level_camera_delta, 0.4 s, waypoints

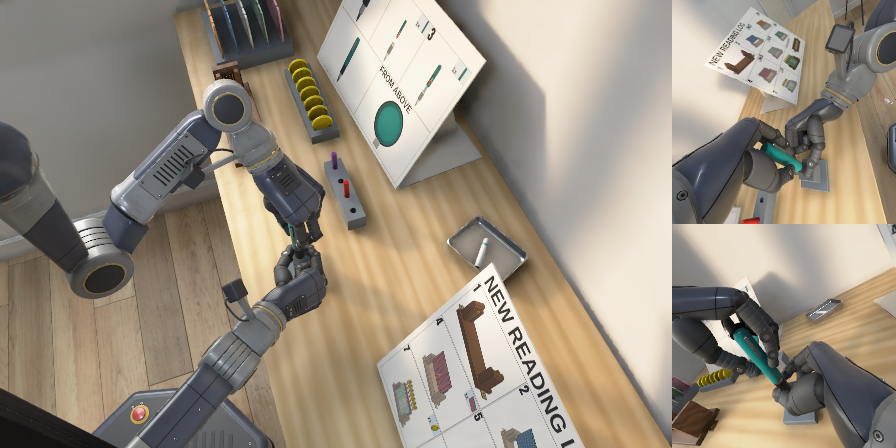R -114 817 470, -13 34 93, 99 0 14, 1, tips 16 35 124, 16 58 125, 6 45 62, -10 43 56, -22 42 51. L -112 762 468, 0 100 0, -74 0 67, 10, tips 16 -34 124, 24 -60 126, 6 -58 125, -10 -43 56, -22 -42 51. Base. Camera 1666, -5 84 54, 100 6 0

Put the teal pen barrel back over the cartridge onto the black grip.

R500500497500500500499t502526489i505472486m500500501r500500499l500500499 L500500498500559500490t499491497i499505498m500503499r500501500l501501501 B500500500
